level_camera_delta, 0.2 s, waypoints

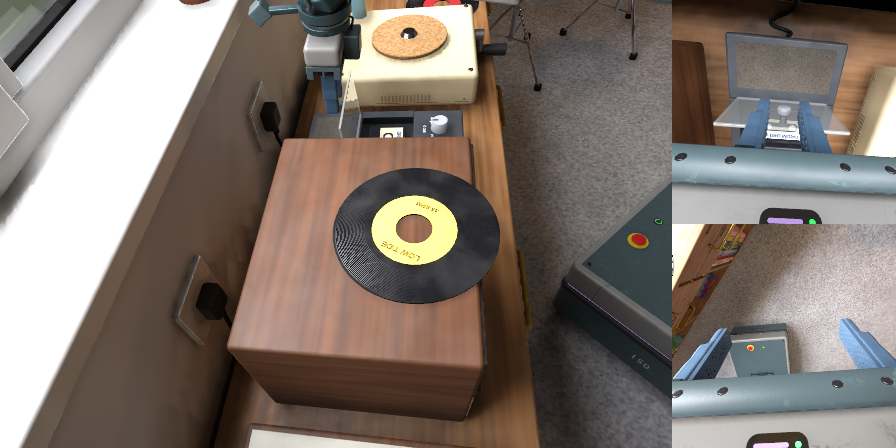R 541 234 1255, 0 100 0, 79 0 61, 110. L -64 442 575, -6 100 1, 13 0 99, 28. Camera 598, -11 80 59, 99 14 0

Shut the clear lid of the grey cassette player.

R500500500 L500511500500500500499
